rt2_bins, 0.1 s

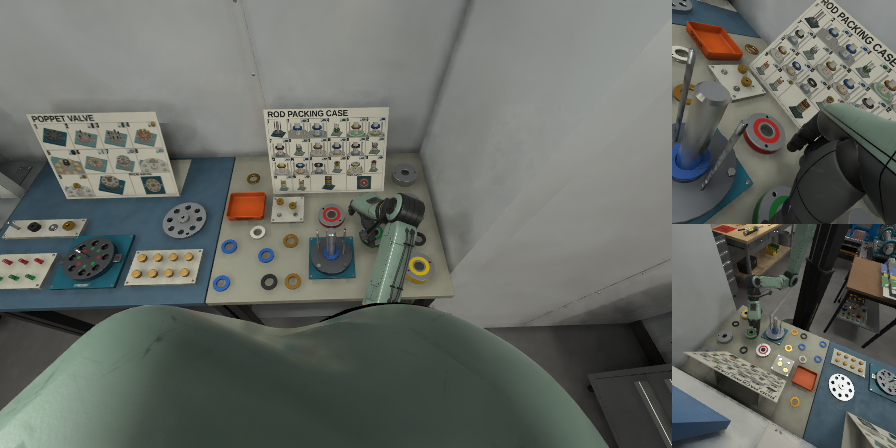R 525 243 105, -2 2 -100, 48 88 1, 77, tips 20 -9 149, 19 120 150, 8 53 90, -13 48 80. Base. Head 34 58. Camera 86 39 880, 44 30 -85, 56 -83 0

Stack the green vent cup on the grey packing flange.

0 138 123 118 127 127 126 81 128 128 128 128 128 128 128 128 128 128 128 128 128 128 128 128 128
